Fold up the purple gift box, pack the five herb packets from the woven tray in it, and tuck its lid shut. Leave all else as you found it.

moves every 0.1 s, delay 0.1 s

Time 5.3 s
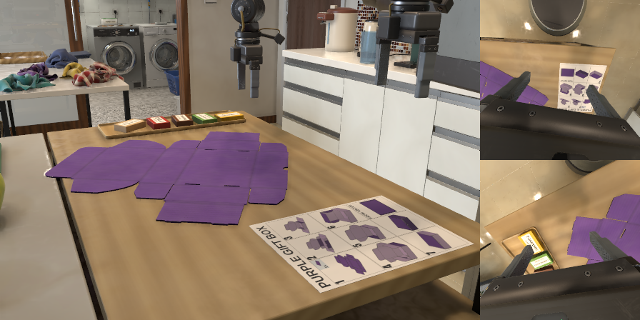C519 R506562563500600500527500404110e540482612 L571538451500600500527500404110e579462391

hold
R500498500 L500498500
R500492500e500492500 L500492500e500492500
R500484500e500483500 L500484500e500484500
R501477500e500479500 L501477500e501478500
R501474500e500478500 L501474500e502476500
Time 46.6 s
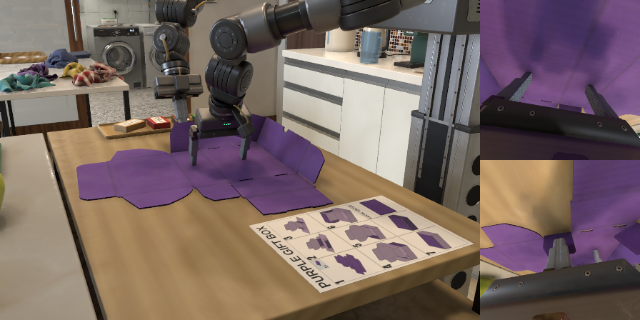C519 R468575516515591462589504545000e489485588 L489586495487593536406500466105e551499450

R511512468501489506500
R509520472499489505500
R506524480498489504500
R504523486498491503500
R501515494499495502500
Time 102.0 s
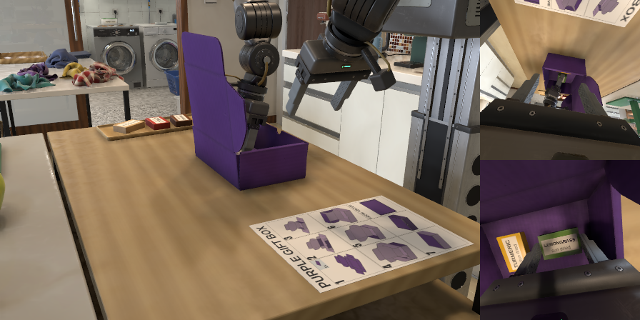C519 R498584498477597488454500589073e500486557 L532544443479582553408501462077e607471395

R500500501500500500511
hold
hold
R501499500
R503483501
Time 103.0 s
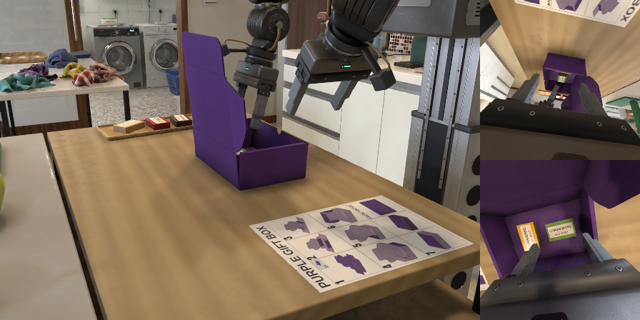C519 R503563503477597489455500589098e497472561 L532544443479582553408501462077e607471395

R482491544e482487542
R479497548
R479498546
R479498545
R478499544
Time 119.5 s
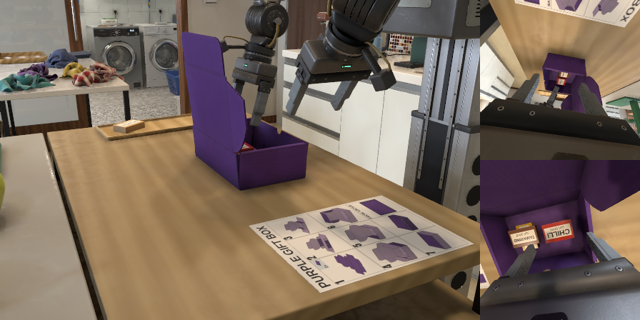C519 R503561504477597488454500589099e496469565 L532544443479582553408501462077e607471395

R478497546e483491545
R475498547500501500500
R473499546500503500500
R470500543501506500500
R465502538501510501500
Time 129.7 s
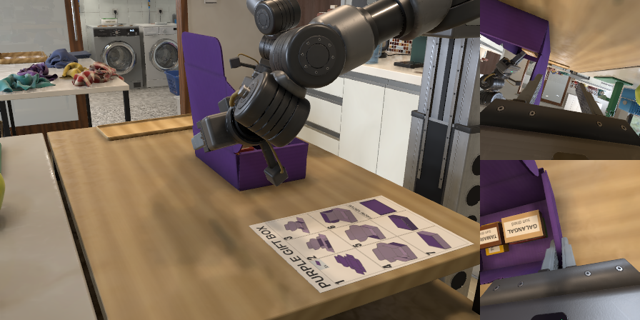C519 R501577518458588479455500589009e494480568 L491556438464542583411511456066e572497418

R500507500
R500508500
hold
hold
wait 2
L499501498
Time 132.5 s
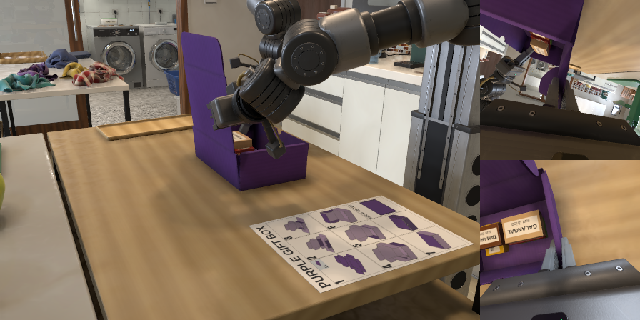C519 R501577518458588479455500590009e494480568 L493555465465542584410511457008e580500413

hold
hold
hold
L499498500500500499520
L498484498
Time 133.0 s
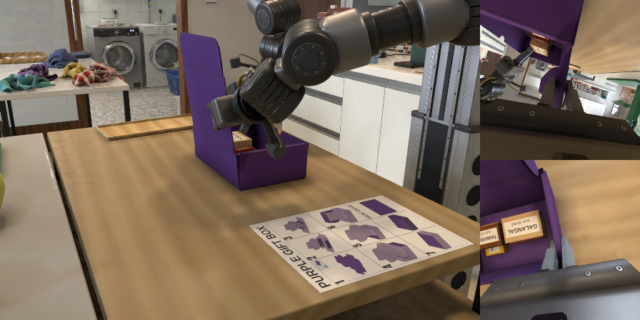C519 R501577518457588479456500590009e494480568 L493555464464542583411511456020e580501412

L497468496
L497459495
L497458496501499501490
L496459495503499502500
L494462494507500503500
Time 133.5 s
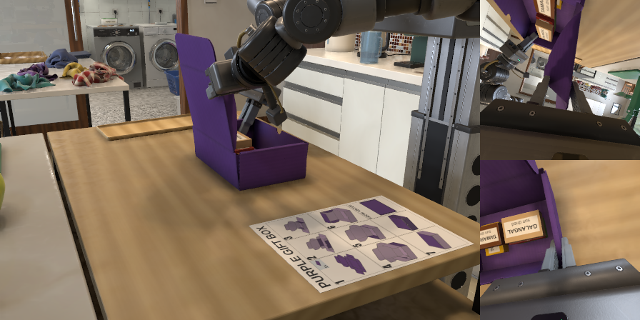C519 R501577518457588479456500590009e494480568 L493539463464542583411511456037e583493409

L492466493510499504500
L492473494511499505500
L495485497508499504500
L497495499
hold
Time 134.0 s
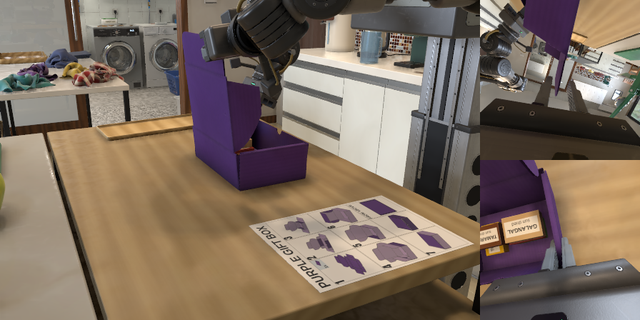C519 R501577518457588479456500590009e494480568 L490522460460527588411511456030e585492407

hold
hold
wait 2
L499502500
hold
hold
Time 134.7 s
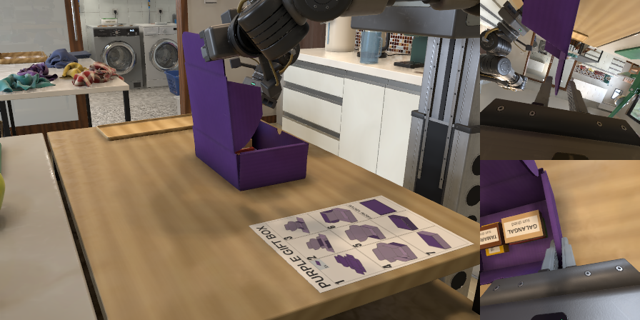C519 R501577518457588479456500590009e494480568 L490522460460526588411511456030e585493407

hold
L500500500
L502499501500499500470e505497495
Le505498496
hold
hold
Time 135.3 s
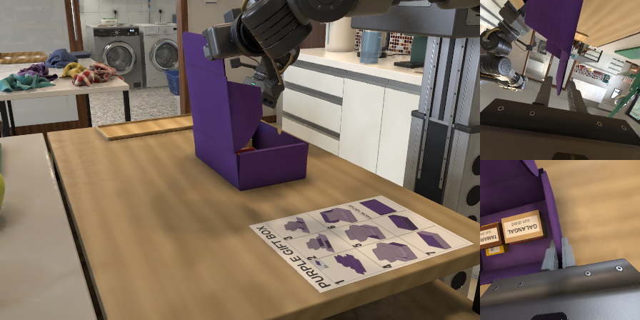C519 R501577518457588479455500590009e494480568 L491522461459526587411511455023e586492406

hold
hold
L500501500499500501500
L503501502494500511500
L506501504489500521500
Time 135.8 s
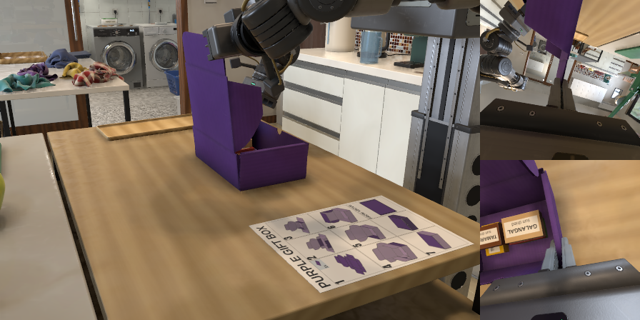C519 R501577518458588479455500590009e494480568 L491522461459526587411510455002e587492406

L508502505487500526500
L508504506486500527500
L508506506486500528500
L507507505486499528500
L507509504486499527500
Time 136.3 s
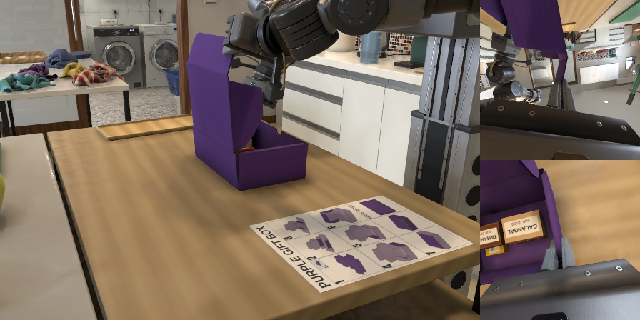C519 R501577518457588479456500590009e494480568 L497523464446523581420454460002e600496400

L506510504486499527500
L505512503486499527500e512509498
L504512502486499527500
L503513502486500527500
L502514501486500526500
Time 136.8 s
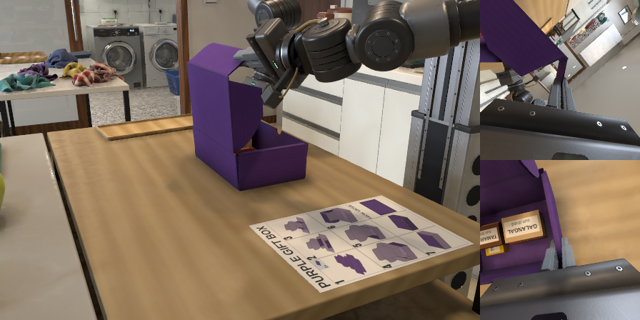C519 R501577518457588479456500590009e494480568 L501527466437514577452416476002e606500399

L502515501486499527500
L501514501488499525500
L499510500492499515500
L498505500497499504515
L497503500500499500510
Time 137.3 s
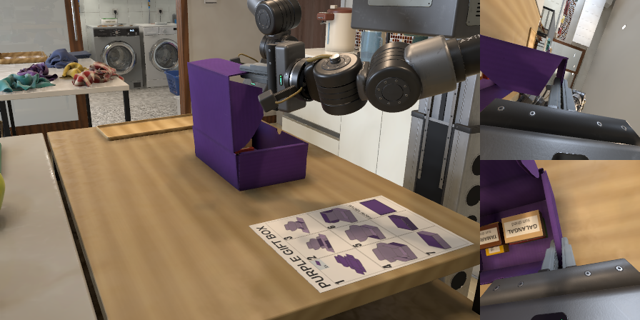C519 R501577518457588479456500590009e494480568 L502532466434502575494400497002e608507401

hold
hold
L498502500500500499503
L497496499501500497500
L497489495501500496504
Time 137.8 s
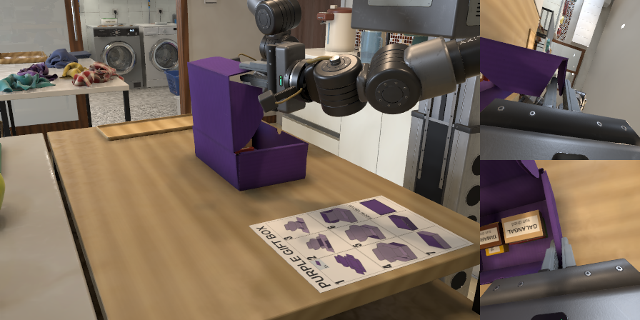C519 R501577518457588479456500590009e494480568 L502532467434502575494400497014e608508401

L505489481
L512492467499500501540
L508494468494502510540e511490494
L498494479487504520538e495493499
L489494489483506526500e487495502
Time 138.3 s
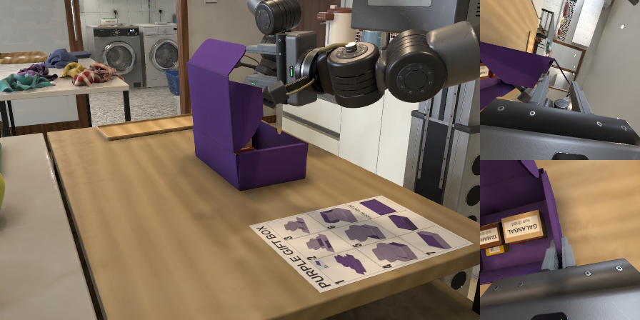C519 R501577518457588479456500590009e494480568 L506527456434502575497400500047e614502398

L486494494482506528500e481497504
L487494495482506528500
L488494494482505528500
L487493493482505528500
L487494493481506528500
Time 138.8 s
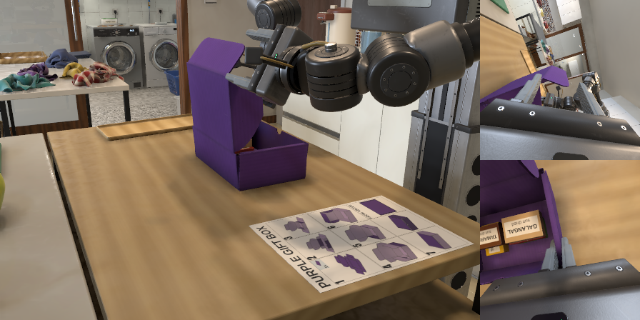C519 R501577518457588479456500590009e494480568 L500523451444496583552421532070e602499400

L487495493481506528500
L487495495482505528500
L485497505485504523500
L481499517489503517500
L478500530494502509500
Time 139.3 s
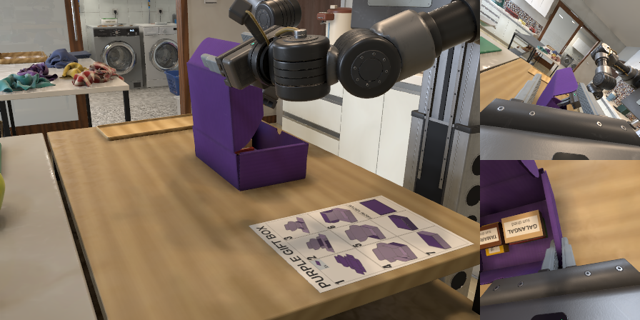C519 R501577518457588479456500590009e494480568 L493520451454499589584468543070e589496405

L478501536
L486501525500500500500
hold
L499501499
hold
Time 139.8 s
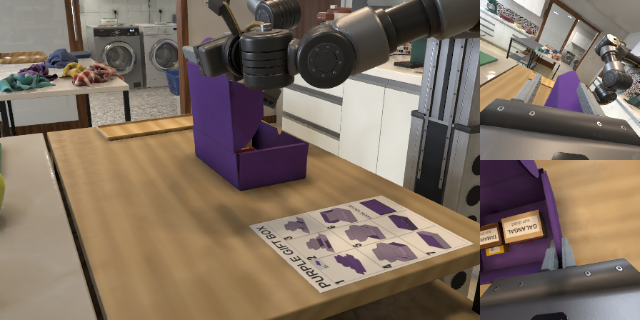C519 R501577518457588479455500590009e494480568 L486520462455500589586474543070e583496409

L500503500500500500492
L508509504499500501500
L516515507499500502491
L520517508499500503500
R499508500501500499519 L520517509498500503500
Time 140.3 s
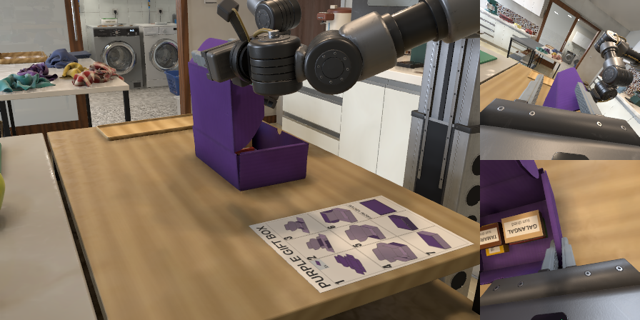C519 R501577518457588479455500590009e494480568 L490523464455500589587476544061e586497407

R499507500 L517520508498500504500
R498503500 L514524507498500505493
R499497500 L514523507496500506500
R502493501 L516520508495500508500
R507479503501500499500e500480496 L518518510495500510500
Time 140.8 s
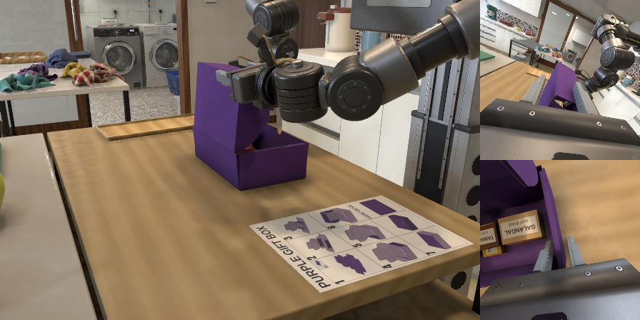C519 R500578518458589479455500590028e494481568 L499533468454500589588485545054e592500405

R511466506501499497527e499468500 L520519511495501510500
R507463512501499495500e495467513 L520518511495501509500
R499467518500500493500e490469532 L520520509494500509500
R489472525499500492500 L518521508493500510500
R482477531498499491500 L516523508492500511500e502503500
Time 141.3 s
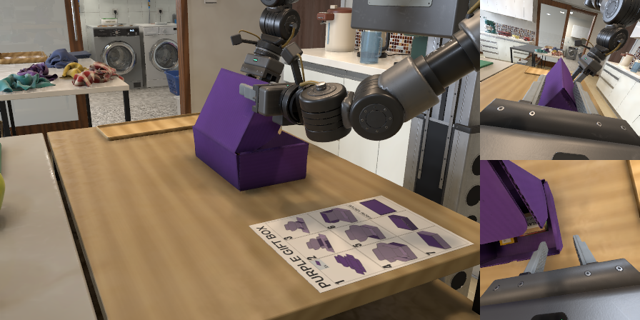C519 R503560524466592479455503589055e491464580 L511543474455500589589508545054e597502404

R479481534497499491500 L514524507490499511500e499501501
R479483536497500491500 L512525506488499511500
R479482535497500491500 L511526506487499511500
R481483530497499491500 L510527506488498509496
R487489517 L509523505493498501500
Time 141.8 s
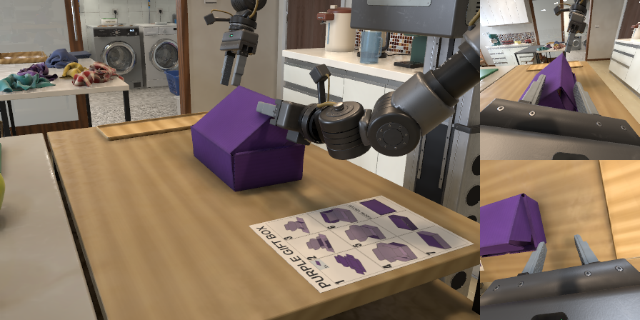C519 R493551541480595475455514588055e488460611 L518554478453507588584532543055e597503404

R495496505 L507518505499499491521
L506512503504499486500
L506507503507500485500
L506506503507500485500
L505507504506500487500
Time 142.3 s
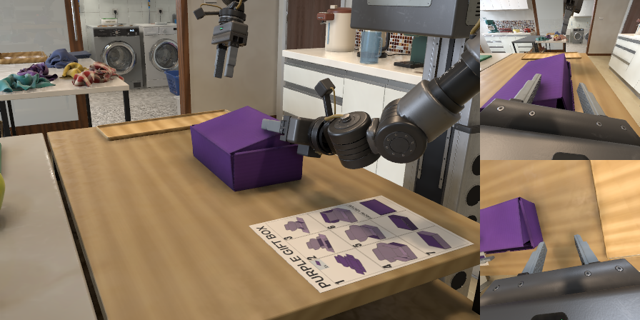C519 R490548545484595473455517588055e489459620 L522562480453513587587521544076e597504404

L504511503502500496500
L502513501497500505500
L502515501495500508500
R500500500 L502514500496500507471
L501508500498500505500
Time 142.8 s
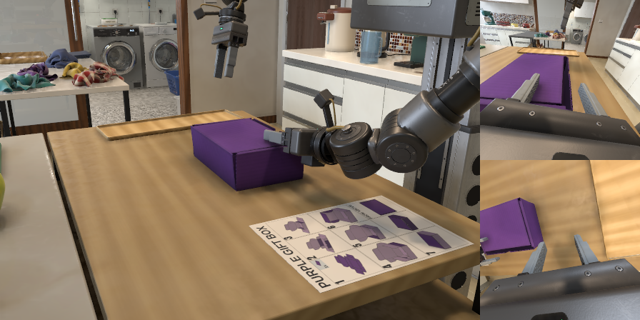C519 R490548546484595473455517588055e489459620 L524568481453514587588518545076e597508405

hold
L502504500
L501505500
L501505500
hold
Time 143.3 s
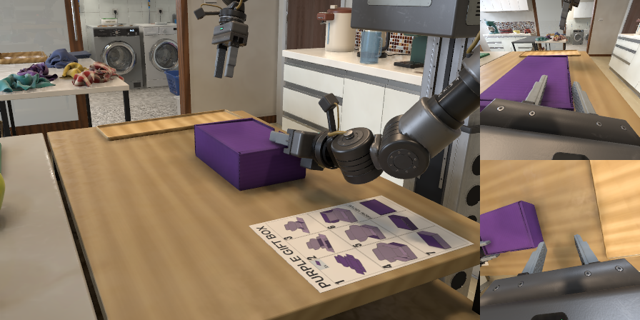C519 R490548546484595473455517588055e489459620 L523568481452511587586524545048e598510406

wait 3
R500501499
hold
R500500499
hold
hold
L501500500
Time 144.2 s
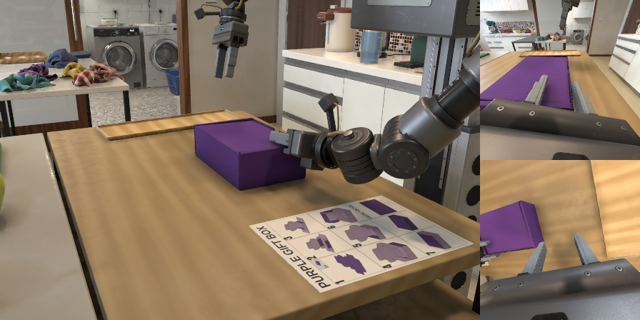C519 R490548546484595473455517588055e489459619 L523568481452512587586524545048e598510406

L502494501
L502490500
R500500500 L502485499500501498515
L506475496501501493500
L511466490501500487500e519468482
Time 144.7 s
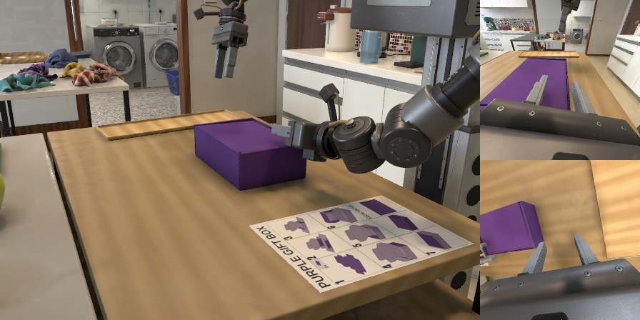C519 R490548545484595473455517588055e489459619 L525563481453514587587520544047e599506404

L514469478499500484500e526466481
L515476467497500484500
L516479461496500484500
L517480461496501484500
L518480461495501483500e524471492
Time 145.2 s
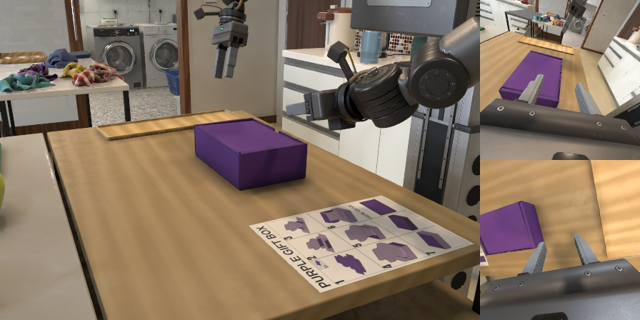C519 R490548545484595473455517588055e489459619 L533548464459532586589494545062e614484394

L518481464495501484500
L512487478497501490500
hold
hold
hold
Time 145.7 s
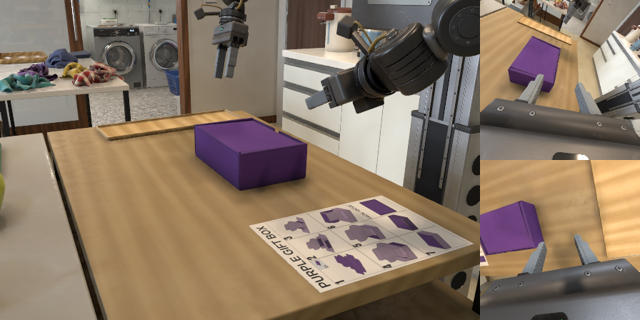C519 R490548545484595473455517588055e489459619 L539542454466542584588482544062e620477392

hold
hold
L501499500
L502499500
R500500500
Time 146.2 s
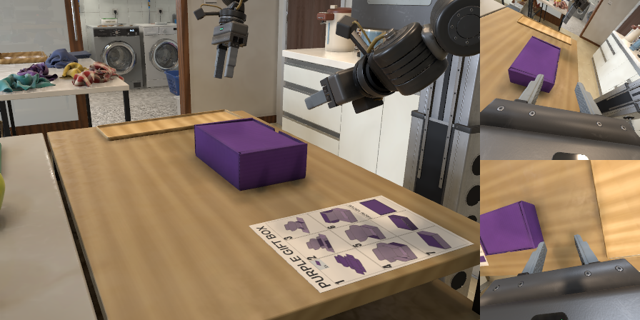C519 R490548545484595473455517588055e489459619 L539542454466542584588482544062e621476392

hold
hold
hold
hold
hold
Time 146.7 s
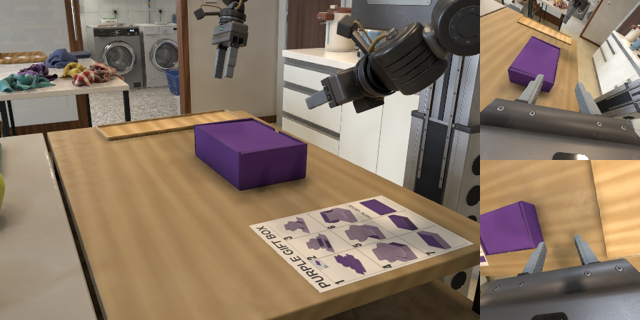C519 R490548545484595473455517588055e489459619 L539542454466542584588482544062e621476392

hold
hold
hold
hold
hold
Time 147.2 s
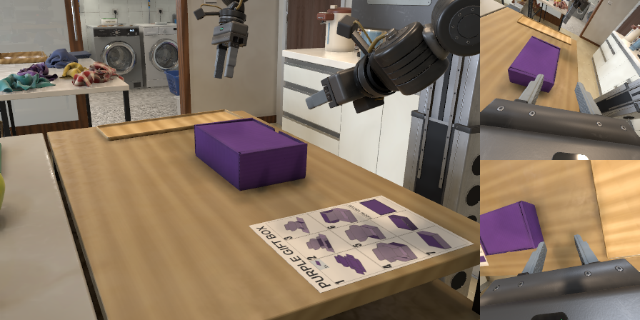C519 R490548545484595473455517588055e489459619 L539542454466542584588482544062e621476392

done
